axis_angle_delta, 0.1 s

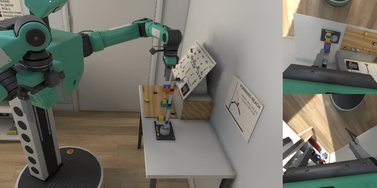R 399 -361 524, 1 0 -100, 0 100 0, 110. L 577 265 377, 0 0 -100, -45 90 0, 33. Base. Camera 822 -742 903, -30 79 -53, 92 39 6

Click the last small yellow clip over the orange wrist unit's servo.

right position: 0.0 0.1 0.0; rotation: -1.00 -0.01 0.00 0.1
left position: -2.1 3.1 -1.6; rotation: 0.02 0.03 1.00 2.0
base: 0.0 0.0 0.0
